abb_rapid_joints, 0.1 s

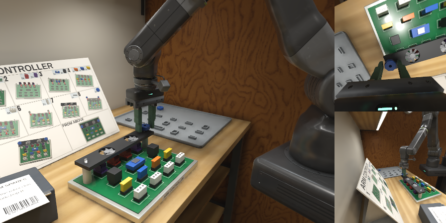R joints -38 44 93 0 43 -147, 472 244 91, 0 0 -100, -9 100 0, 39. Torso joints 486. Base. Camera -105 638 375, 73 -61 -32, -63 -78 4
MoveAbsJ [-38.5,43.8,92.8,-0.2,43.2,-146.7], vmax, fine, tool0;
g_MoveTo 39.1;
Set_torso [486.2];
Set_base [0.0,0.0,0.0];

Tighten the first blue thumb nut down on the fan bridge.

MoveAbsJ [-38.4,43.9,92.7,-0.1,43.4,-146.8], vmax, fine, tool0;
Set_base [0.0,0.1,0.0];
